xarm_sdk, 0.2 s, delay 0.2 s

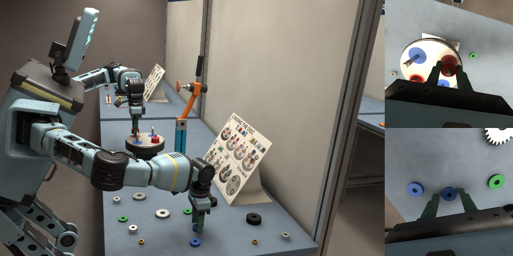R 575 -440 23, 0 0 -100, 0 100 0, 49. L 423 119 185, 0 0 -100, 0 100 0, 35. Base. Camera 247 -1392 719, 27 91 -32, 96 -27 6
right.set_servo_cartesian([574.6, -439.9, 22.8, -180.0, 0.0, 179.9])
right.set_gripper_position(382)
left.set_servo_cartesian([422.6, 119.2, 185.2, -179.7, -0.2, 179.8])
left.set_gripper_position(268)
base.move(0.0, 0.0, 0.0)

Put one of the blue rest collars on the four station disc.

right.set_servo_cartesian([575.4, -440.2, 17.0, -180.0, 0.0, 179.9])
left.set_servo_cartesian([421.6, 119.7, 174.8, -179.7, -0.1, 179.8])
left.set_gripper_position(2)
base.move(-0.1, 0.1, 0.0)
